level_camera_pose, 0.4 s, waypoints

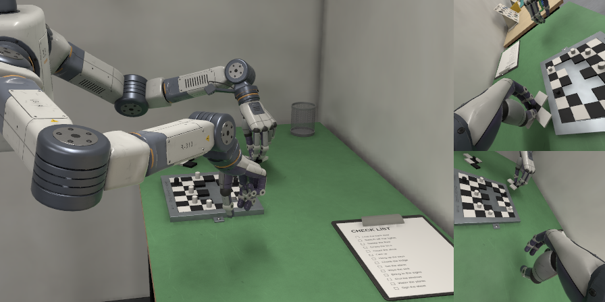R 22 529 1101, 0 100 0, 60 0 80, 30, tips 15 24 124, 24 70 125, 6 69 125, -10 40 66, -21 39 60. L 73 553 1476, 1 100 0, -46 1 89, 6, tips 15 -37 124, 23 -58 125, 6 -57 125, -10 -42 58, -21 -41 52. Base. Camera 1432, 0 35 94, 100 0 0
R506632525500600500560500580030t500500500i500500500m500500500r500500500l500500500 L518638619501600500454501589006t500500500i500500500m500500500r500500500l500500500 B500500500

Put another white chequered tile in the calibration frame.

L508638613501600500481500598000t499495498i500502499m500503499r501500501l500500501
